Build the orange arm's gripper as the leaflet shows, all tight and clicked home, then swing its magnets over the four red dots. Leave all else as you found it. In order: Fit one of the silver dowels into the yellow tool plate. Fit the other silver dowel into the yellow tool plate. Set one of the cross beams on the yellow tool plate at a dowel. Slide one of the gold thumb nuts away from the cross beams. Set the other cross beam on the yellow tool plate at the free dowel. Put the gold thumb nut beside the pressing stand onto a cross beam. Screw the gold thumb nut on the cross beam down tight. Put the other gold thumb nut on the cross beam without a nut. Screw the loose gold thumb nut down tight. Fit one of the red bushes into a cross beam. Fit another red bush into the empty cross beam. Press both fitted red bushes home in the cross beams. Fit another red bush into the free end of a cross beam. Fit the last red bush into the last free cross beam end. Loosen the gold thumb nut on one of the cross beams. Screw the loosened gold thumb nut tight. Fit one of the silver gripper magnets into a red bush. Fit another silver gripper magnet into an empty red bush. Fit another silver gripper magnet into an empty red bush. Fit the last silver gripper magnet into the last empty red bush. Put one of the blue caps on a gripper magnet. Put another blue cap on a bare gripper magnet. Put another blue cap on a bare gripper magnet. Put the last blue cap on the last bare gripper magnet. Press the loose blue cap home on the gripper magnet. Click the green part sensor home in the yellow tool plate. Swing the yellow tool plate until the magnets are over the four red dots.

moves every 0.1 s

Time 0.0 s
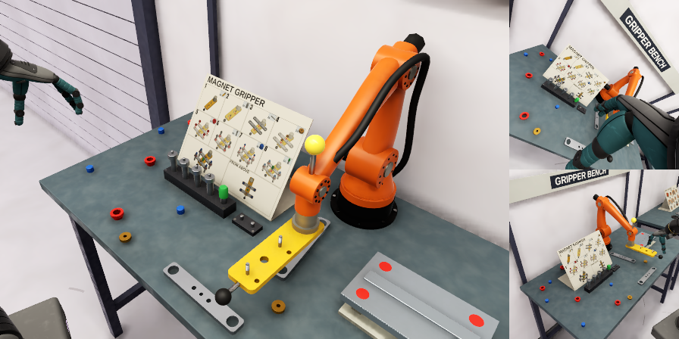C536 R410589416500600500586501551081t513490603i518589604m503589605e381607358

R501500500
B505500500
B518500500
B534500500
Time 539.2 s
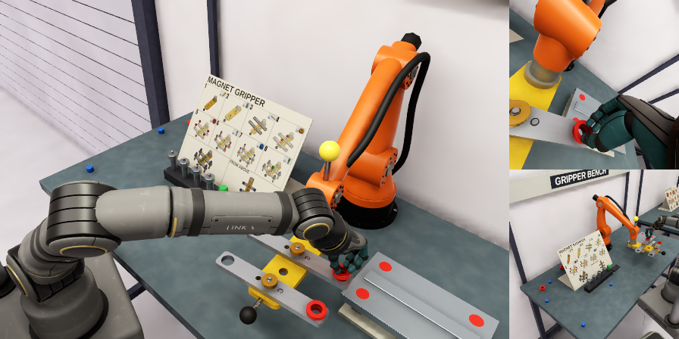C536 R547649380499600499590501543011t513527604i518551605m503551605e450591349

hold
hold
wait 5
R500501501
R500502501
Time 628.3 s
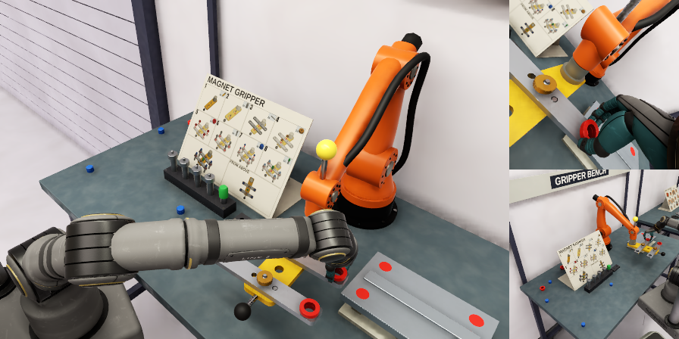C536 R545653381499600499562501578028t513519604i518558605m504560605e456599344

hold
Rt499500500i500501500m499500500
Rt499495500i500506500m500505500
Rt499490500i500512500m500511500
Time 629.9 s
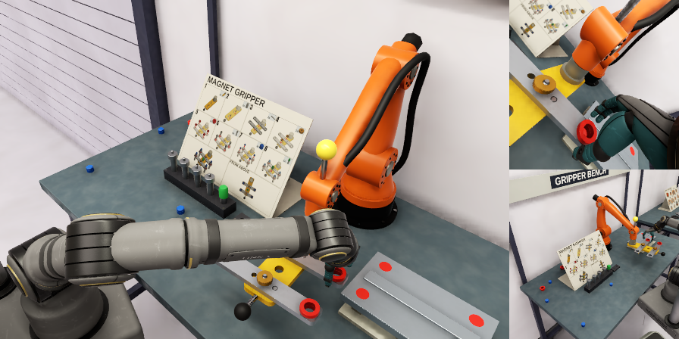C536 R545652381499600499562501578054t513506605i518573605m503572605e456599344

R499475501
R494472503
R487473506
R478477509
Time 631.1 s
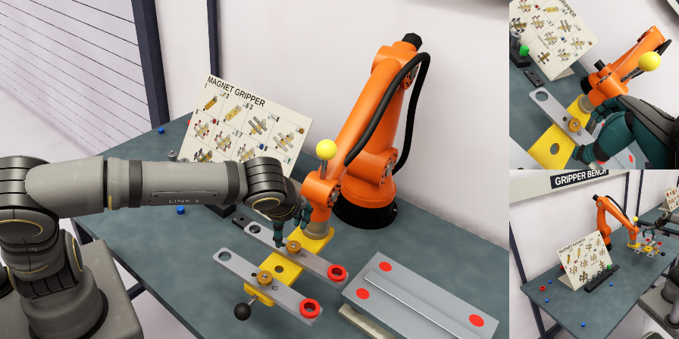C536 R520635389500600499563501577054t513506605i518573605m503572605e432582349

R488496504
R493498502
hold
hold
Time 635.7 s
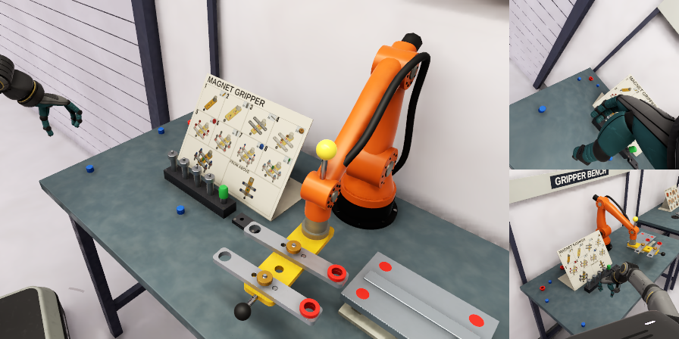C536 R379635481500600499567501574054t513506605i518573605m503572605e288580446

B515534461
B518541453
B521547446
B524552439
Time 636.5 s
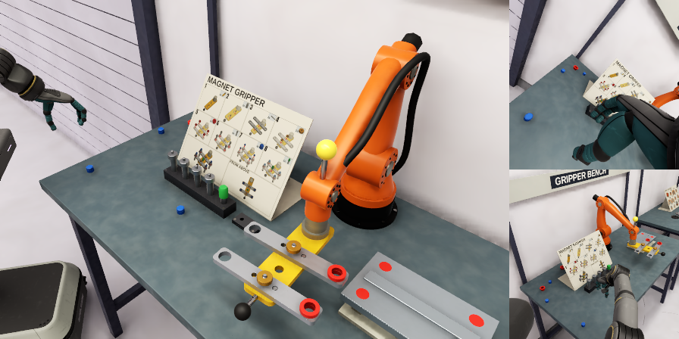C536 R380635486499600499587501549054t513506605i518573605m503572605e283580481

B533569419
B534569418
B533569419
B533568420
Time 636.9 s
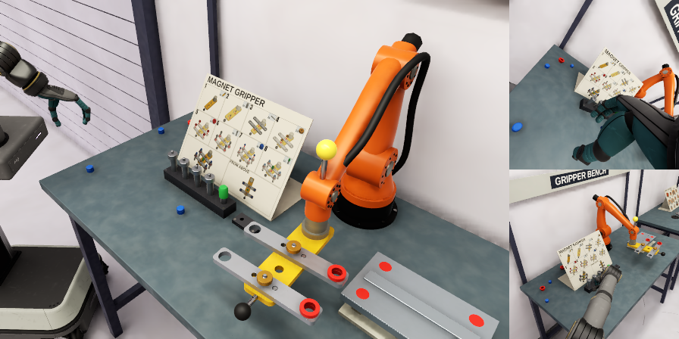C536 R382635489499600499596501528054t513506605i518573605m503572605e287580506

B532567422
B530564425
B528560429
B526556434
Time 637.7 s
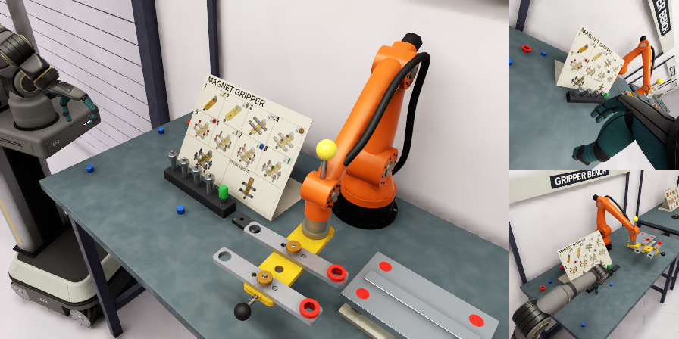C536 R387635493499600500600501494054t513506605i518573605m503572605e304580543

B511525471
B507518479
B504509489
hold
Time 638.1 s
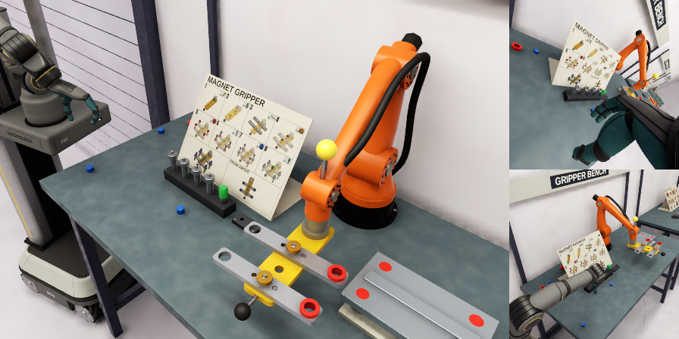C536 R388635494499600500599501486054t513506605i518573605m503572605e308580549

hold
hold
hold
hold
hold
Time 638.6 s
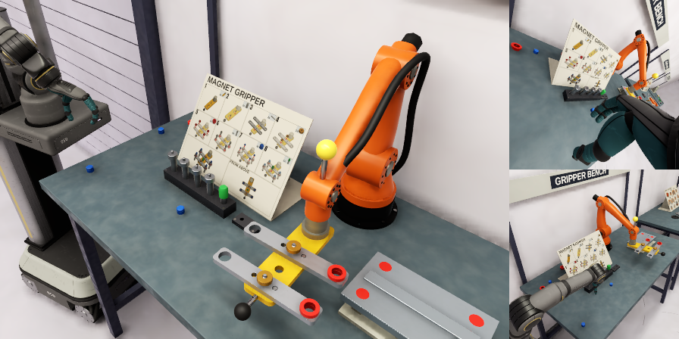C536 R388635493499600500599501486054t513506605i518573605m503572605e308580549

R504501507
R508502516500499500500
R514503530500498500500
R518503540500497500500
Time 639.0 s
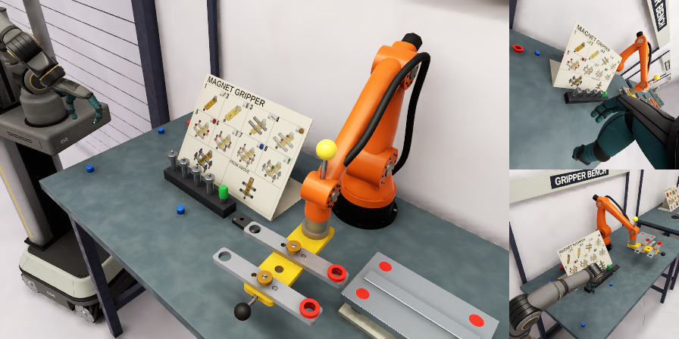C536 R390635498499600500599501487054t513506605i518573605m503572605e308579551

R521505548500496500500
R523507553500496500500
R524508557501496500500
R524506559501496500500
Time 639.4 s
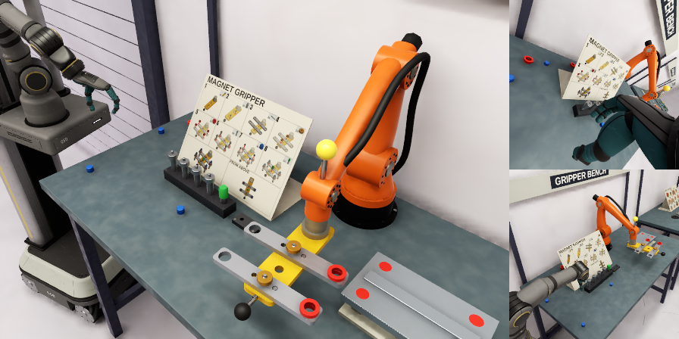C536 R397637515499600499600501491054t513506605i518573605m503572605e309577558

R524505561501496500500
R523505561500495500500
R523505560500495500500
R523506559500495500500
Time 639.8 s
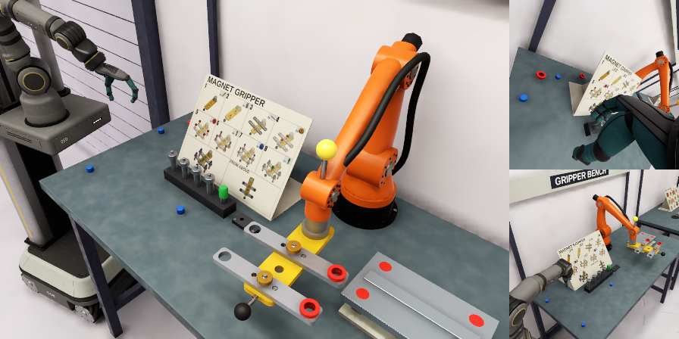C536 R405639535499600499600501496054t513506605i518573605m503572605e308576561

R524509557501496500500
R526513555501496500500
R531518551501496500500
R535522549500496500500
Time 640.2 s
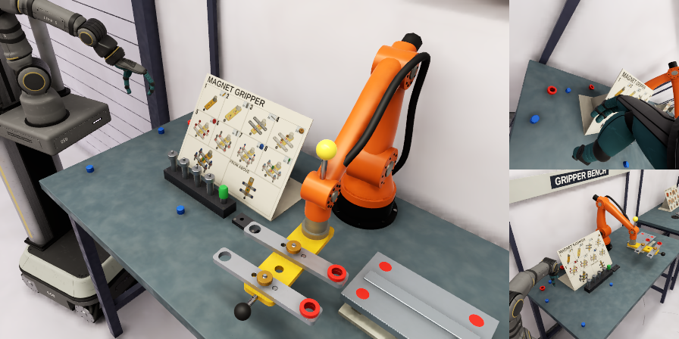C536 R412642552499600499600501500054t513506605i518573605m503572605e314575565

R538525545500496500500
R539527543500496499500
R538529542501496499500
R537530541501496499500
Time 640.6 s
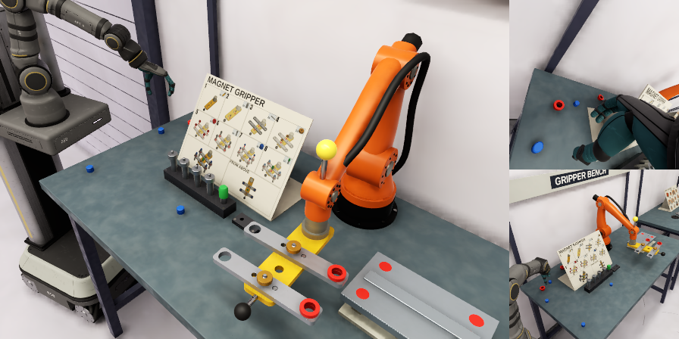C536 R426651569498600499600502505054t513506605i518573605m503572605e328575573

R532528537
R527523531500497499500
R520516522
R515510514
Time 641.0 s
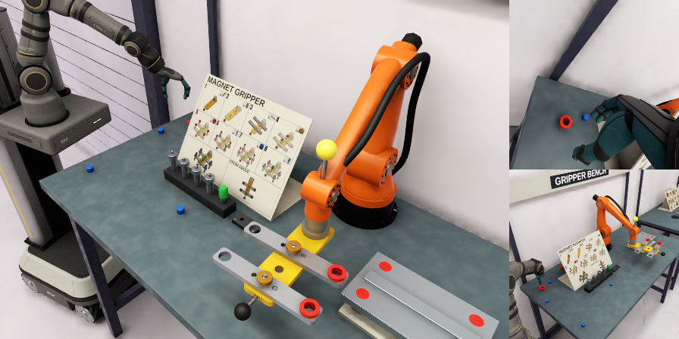C536 R434659580498600499600502508054t513506605i518573605m503572605e340579581

R508505507e509505509
R504502503
hold
hold
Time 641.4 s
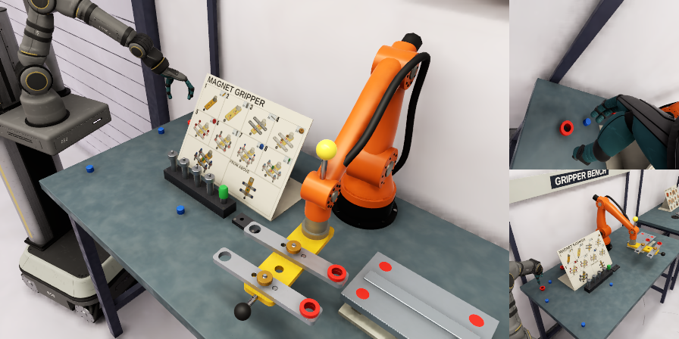C536 R437661583499600499600501509054t513506605i518573605m503572605e342580583

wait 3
R499499498
hold
hold
R500499498
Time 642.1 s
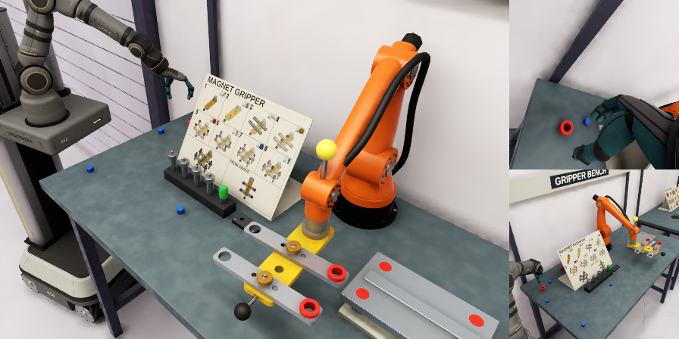C536 R437661582499600499600501509054t513506605i518573605m503572605e342580583

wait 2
R502503499500502500500
R504506500500506500500
R506512501500511500500
R508516502500515500500
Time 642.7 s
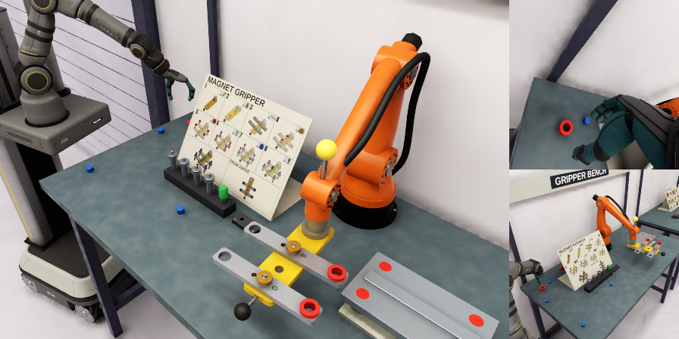C536 R438663583499600499600501504054t513506605i518573605m503572605e343581585

R511520503500519500500
R513522503500521500500
R515525504500522500500
R515526504500523500500
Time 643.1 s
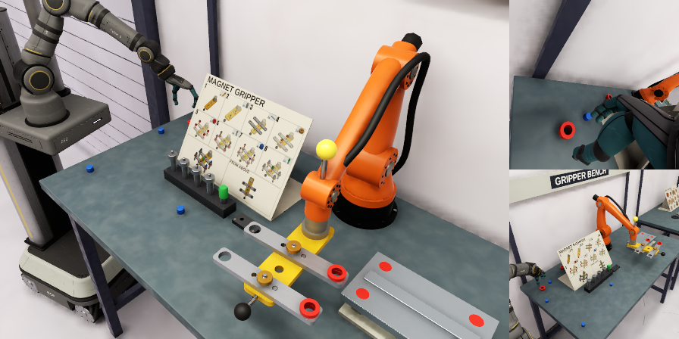C536 R442670584498600500598502481054t513506605i518573605m503572605e348586595

R514527504500522499500
R512527503500520499500
R508527502500514499500
R504526500
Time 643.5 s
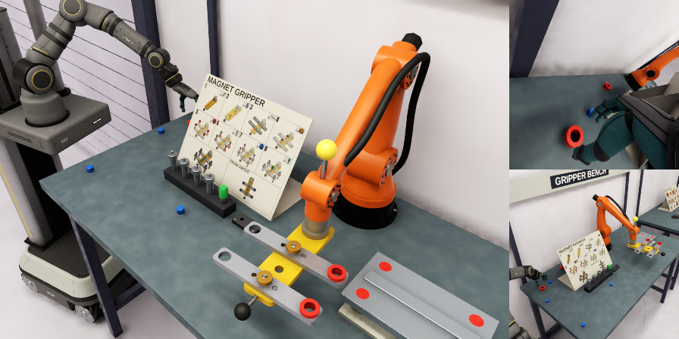C536 R447679586498600500591502459054t513506605i518573605m503572605e354596607

R501520499
R499515498
hold
R499504499
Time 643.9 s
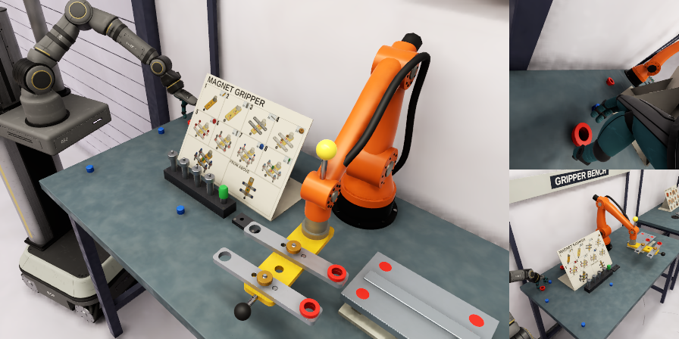C536 R447685585499600500590501457054t513506605i518573605m503572605e356599608

hold
hold
hold
R500501499
R500502499
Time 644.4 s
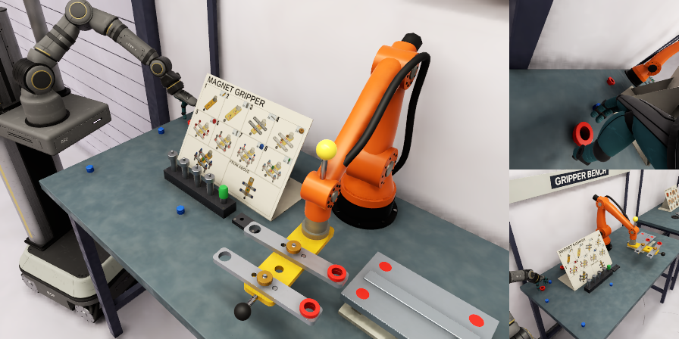C536 R447686585499600500590501457054t513506605i518573605m503572605e356599608

R500505498
R500506498
R499507498
R499506498
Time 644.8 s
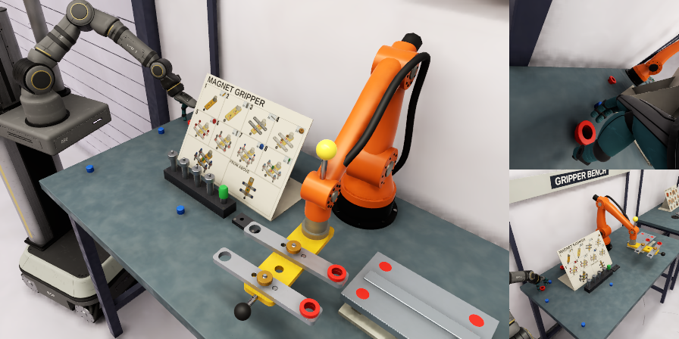C536 R447688585499600500590501457054t513506605i518573605m503572605e357600608

R499505498
R499503498
hold
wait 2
Rt500503500i500497500m500497500
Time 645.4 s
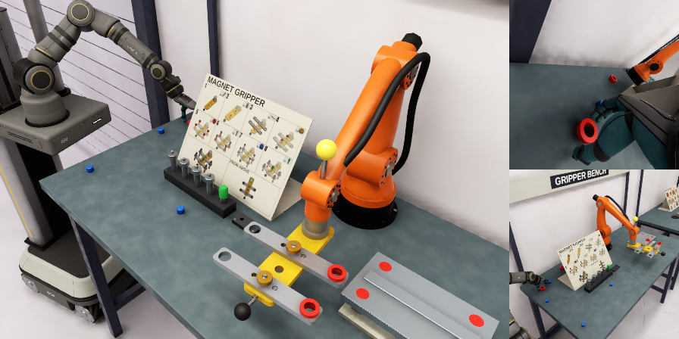C536 R447689585499600500590501457054t513506605i518573605m503572605e357600608

Rt500505500i500495500m500495500
Rt500505500i500495500
Rt500505500i500495500m500495500
Rt500504500i500495500m500495500
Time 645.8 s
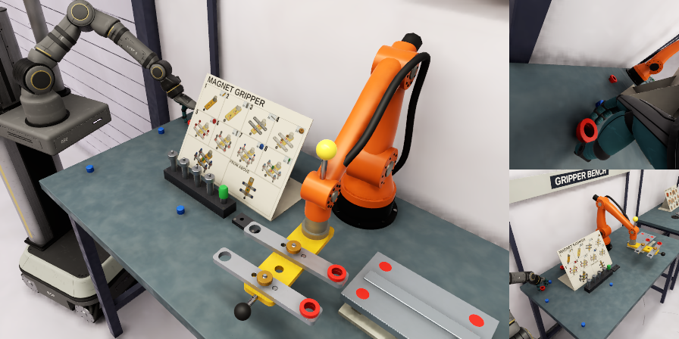C536 R447689585499600500590501457043t513512605i518567605m503567605e357600608

Rt500504500i500495500m500495500
Rt500504500i500495500m500495500
Rt500504500i500495500m500495500
Rt500504500i500495500m500495500
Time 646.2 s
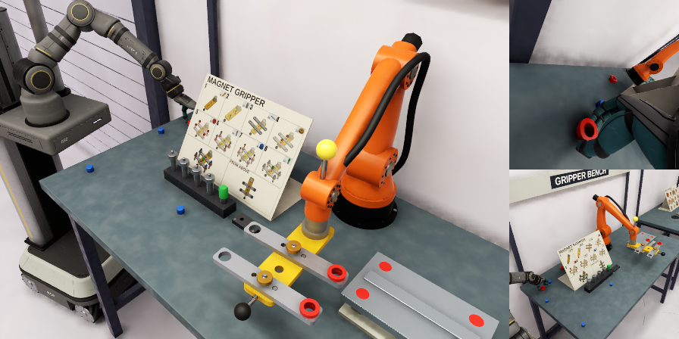C536 R447689585499600500590501457033t513516605i518561605m503561605e357600608

Rt500504500i500495500m500495500
Rt500499500i500501500m500495500
Ri500501500m500497500
Rt500506499i500497499m500500499
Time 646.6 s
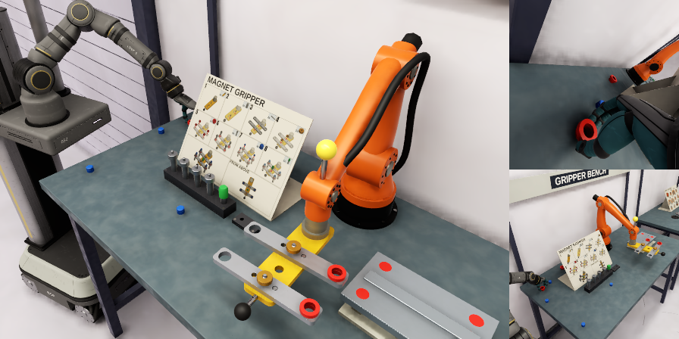C536 R447689585499600500590501457032t513515605i518561605m503557606e357600608

Rt500510498i500494499m500500499
Rt500507499i500496500
Rt500506499
Rt501506499i500495499m500498499
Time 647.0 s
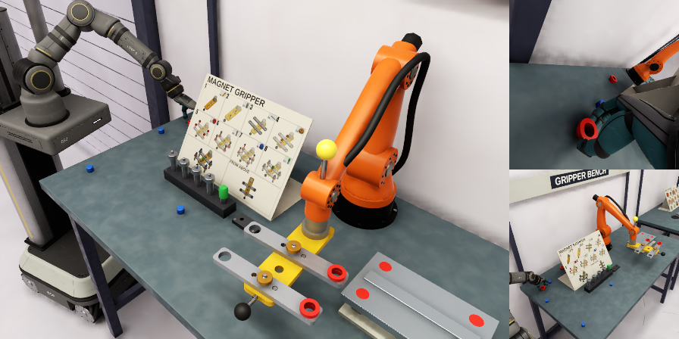C536 R447689585499600500590501457030t513517604i518560606m503559605e357600608

hold
hold
Rt500507499i499495499m500498500
hold
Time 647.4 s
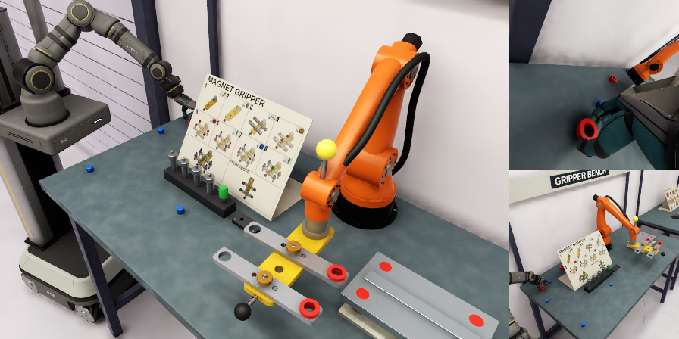C536 R447689585499600500590501457030t513517604i518560605m503558605e357600608

hold
R500493499t501507499
R500485499
R499473499
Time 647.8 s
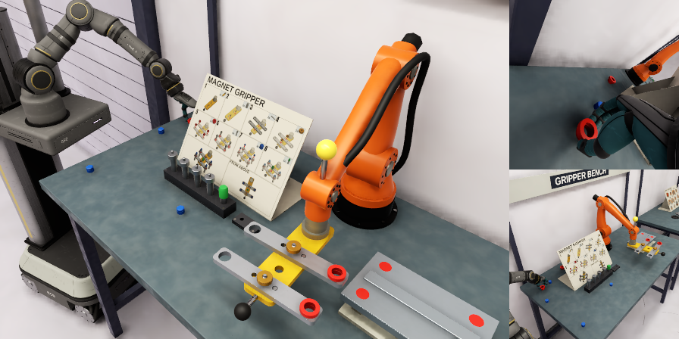C536 R447687585499600500590501457030t513517604i517560605m503558605e357600608

R497466498
R493461495
R488460491
R482460486
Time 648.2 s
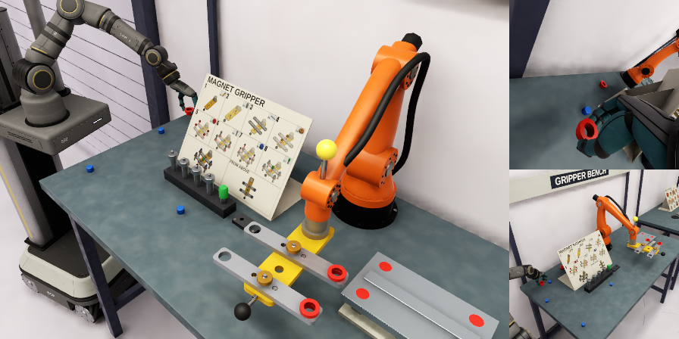C536 R444674583499600500590501457030t513517604i517560605m503558605e351594606

R477461482
R473462479t500508499i500494499
R470463479t500509498m500498499e467477487
R470467478t500510498i500493498m500497499
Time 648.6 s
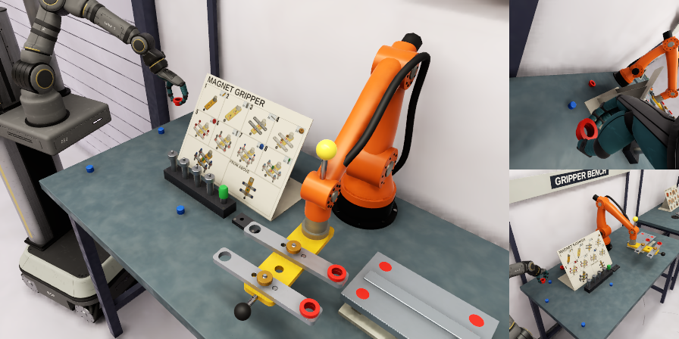C536 R435661577500600500590501457029t513517604i518560605m503558605e341586601

R471470476
R472475471500501501500
R474478466499502501500
R475484461499503501500
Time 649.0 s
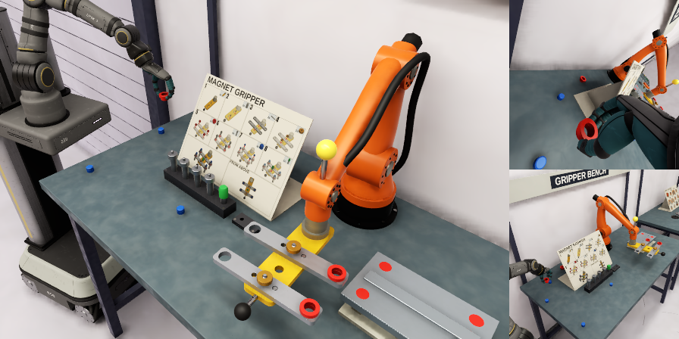C536 R427653569499600500590501456029t512517604i518560605m503558605e331580595

R476489458500503501500
R476491456500503501500
R477491455500503500500
R477489455500503500500
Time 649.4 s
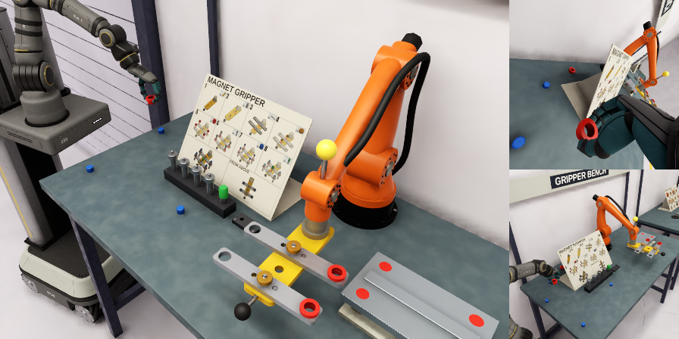C536 R420650555499600500588501453029t512517604i518560605m503558605e326577589

R476489455500503500500
R476489455500503500500
R476489456500503500500
R476488456500503501500
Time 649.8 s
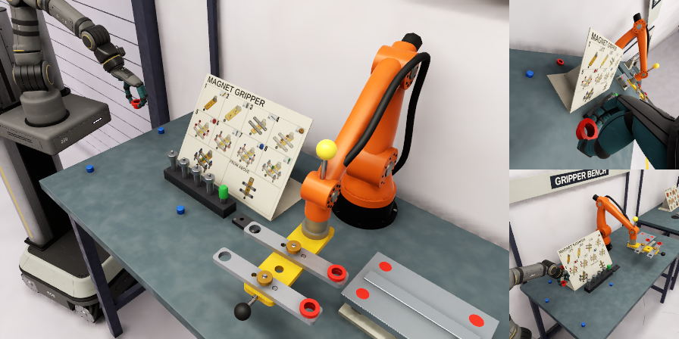C536 R411646539499600501587501450029t512517604i518560605m503558605e323576587

R475487456500503501500e501500501
R475487456500503501500
R476488456499503500500e507501500
R480490461
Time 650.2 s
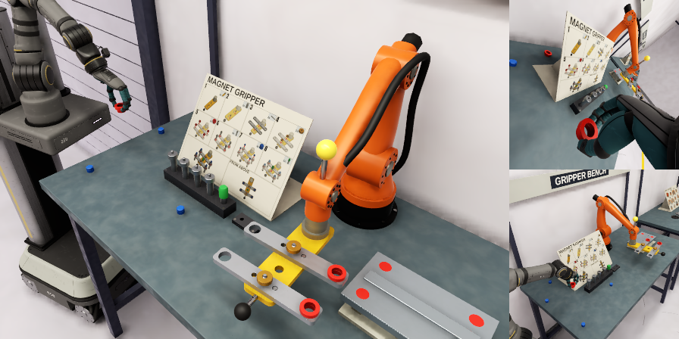C536 R403642524499600500585501447029t512517604i518560605m503558605e323576586

R483492468500502500500e508501498
R488495477500502500500
R492497484t502510498
R496498491
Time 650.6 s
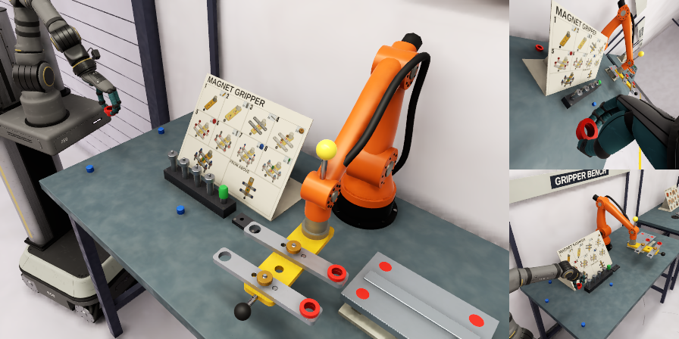C536 R399640517499600500584501446029t513517604i518560605m503558605e325576585

R498499495
hold
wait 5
R501500500
hold
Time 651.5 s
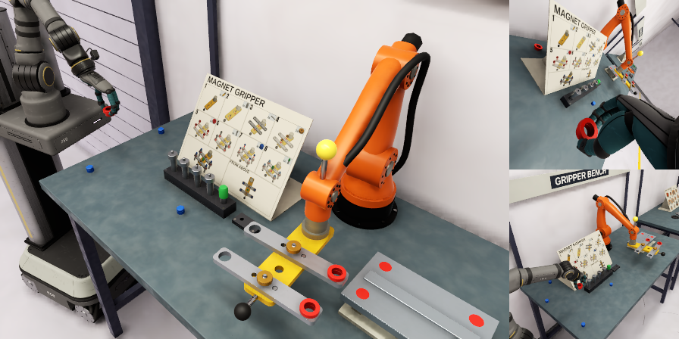C536 R398640516499600500584501445029t513517604i518560605m503558605e325576585

hold
Rt500509499
hold
hold
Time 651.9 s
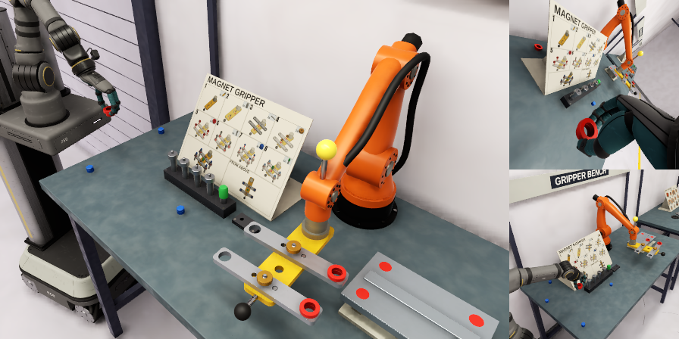C536 R399640516499600500584501445029t513517604i518560605m503558605e325576585

B499498502
B498494507
B495486516
B492478525
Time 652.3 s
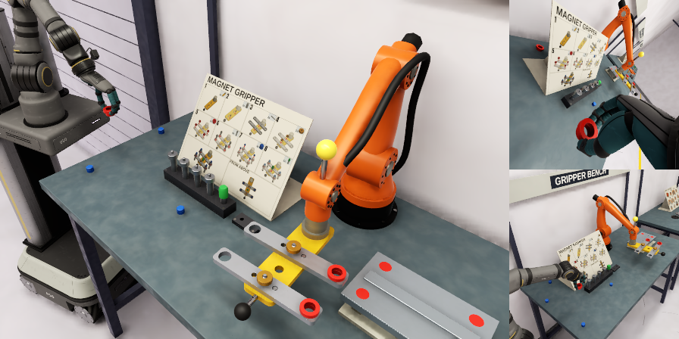C536 R398640517499600500585501447029t513517605i518560605m503558605e323576583

B489470534
B487462543
B485455551
B483449558
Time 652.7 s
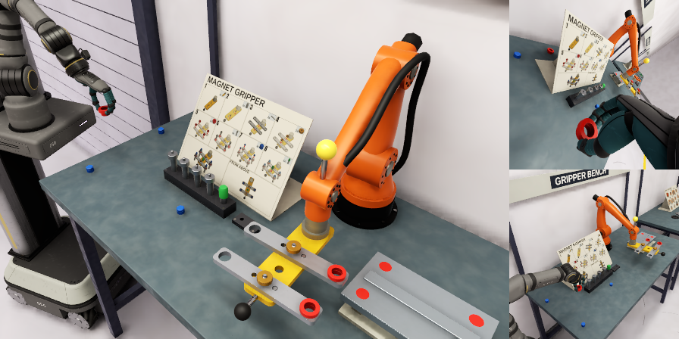C536 R394640517499600500590501457029t513517605i518560605m503558605e312576574

B481444564
B480439569
B479434574
B478431578
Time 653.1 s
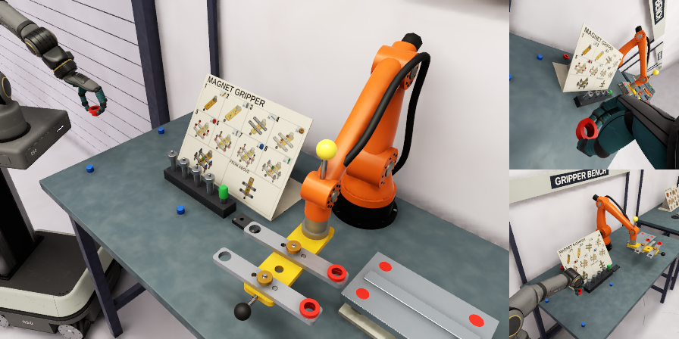C536 R387640516499600500597501475029t513517605i518560605m503558605e296576558

B477428581
B477427582
R501501499 B477426583
B478427582
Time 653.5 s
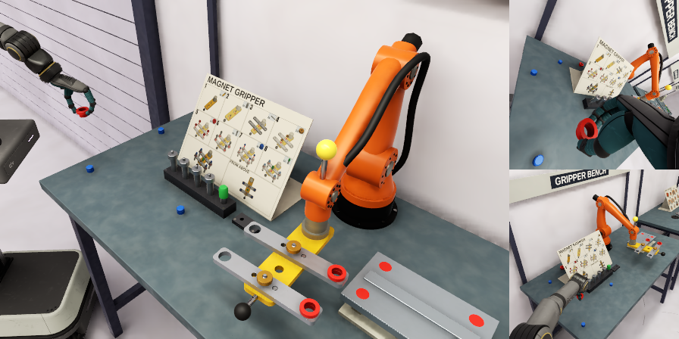C536 R379640514499600499600501498029t513517605i518560605m503558605e280576533

B478428581
B478431578
B479434575
B480438571
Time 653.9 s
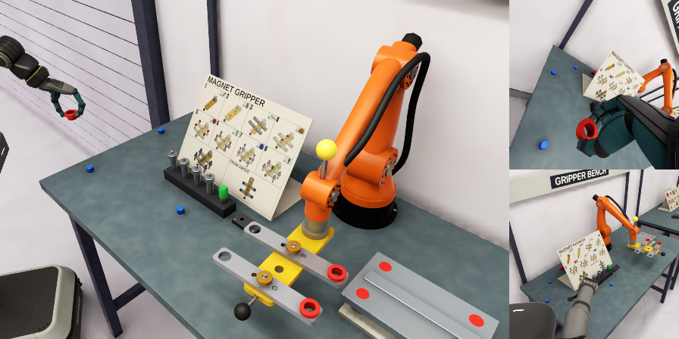C536 R372640510499600499598501520029t513517605i518559605m503558605e272576507

B481442566
B483448559
B485454552
B487461544
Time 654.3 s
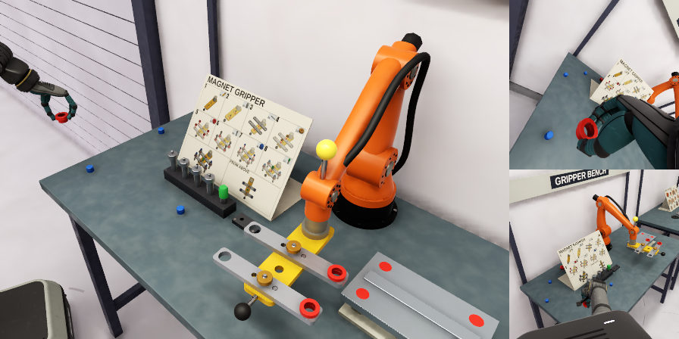C536 R367640505499600499593501536029t513517605i518559605m503558605e269576486

B488468536
B491476528
B494484519
B497492509
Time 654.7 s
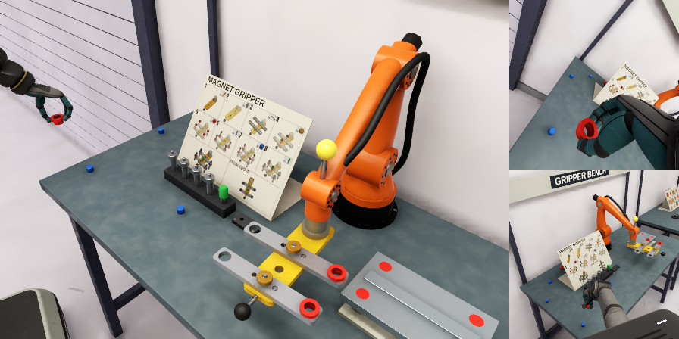C536 R365640503499600499590501543029t513517605i518559605m503558605e269576476

B500495502
B503491500
B507483500
B510475500
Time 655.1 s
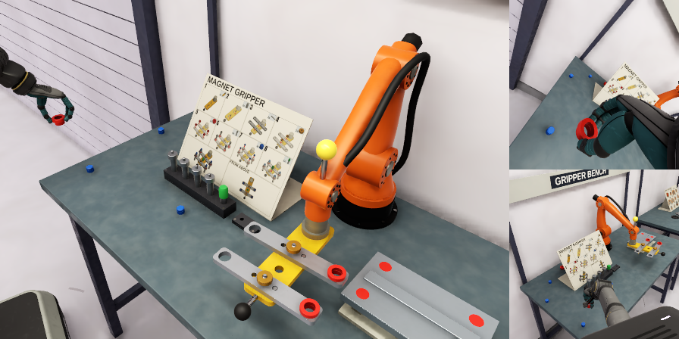C536 R367640502500600499590501544029t513517605i518559605m503558605e272576473

B514467500
B517459500
B519451500
B521445500
